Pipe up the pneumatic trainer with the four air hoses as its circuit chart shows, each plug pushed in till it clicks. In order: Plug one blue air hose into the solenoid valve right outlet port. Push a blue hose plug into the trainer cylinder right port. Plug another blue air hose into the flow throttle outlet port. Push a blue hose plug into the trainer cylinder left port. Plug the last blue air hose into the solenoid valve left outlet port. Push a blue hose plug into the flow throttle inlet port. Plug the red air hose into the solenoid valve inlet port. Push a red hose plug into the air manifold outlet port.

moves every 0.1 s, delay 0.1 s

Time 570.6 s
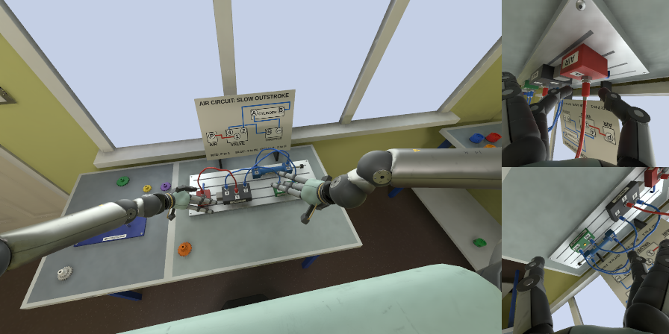C551 R541648338479587545417460538126t500424645i523603629m500574647r477603629e627557295 L440687363549565558424500564047t500533645i523399631m500468647r477401632e374591270

L478485476500497500500t500513500m500488500e480484481
L478484477500497501500t500513500m500488500
L478482479499496501500t500513500m500488500
L477483480499496500500t500513500m500488500
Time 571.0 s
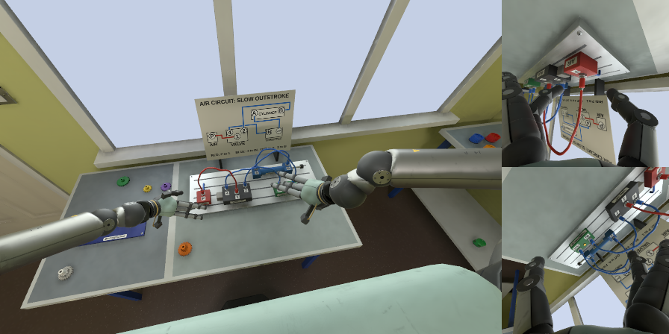C551 R541648338479587545417460538126t500424645i523603629m500574647r477603629e627557295 L431681353546566560420500560075t500547645i523399631m500454647r477401633e366584261

L476481480499495500500t500512500i500497497m500488500
L476481480499496501500t500512500m500489500
L476481481500496501500t500512500m500489500
L476482482499495500500t500513500m500489500
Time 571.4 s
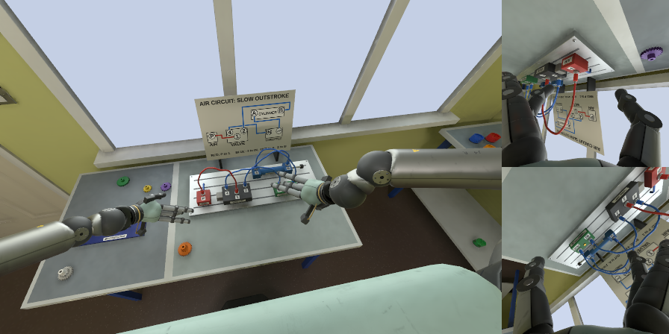C551 R541648338479587545417460538126t500424645i523603629m500574647r477603629e627557295 L420673345541567563416500555103t500560645i523399631m500440647r477401633e359576250

L476482482499495500500t500513500m500489500
L475481483499495501500t500508501m500490500
L474482483499494501500
L474482483499494500500t500504500
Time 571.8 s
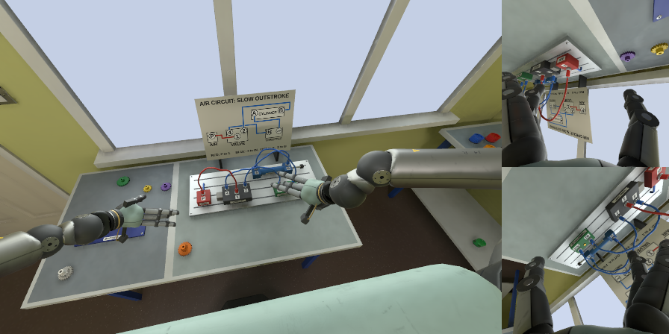C551 R541648338479587545417460538126t500424645i523603629m500574647r477603629e627557295 L408665338535568565412500547126t500572646i523399631m500426647r477401633e354569239

L473482483499494500500
L473482484498494501500t500503499
L473482485498494501500
L475483487499495500500
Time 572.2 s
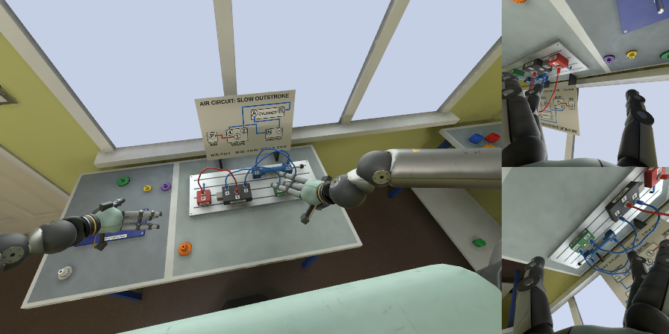C551 R541648338479587545417460538126t500424645i523603629m500574647r477603629e627557296 L397658332528570566408500539126t500575645i523399631m500426647r477401633e352561228

L479486490499496500500
L486491492499497501500
L493495496500498501500
hold
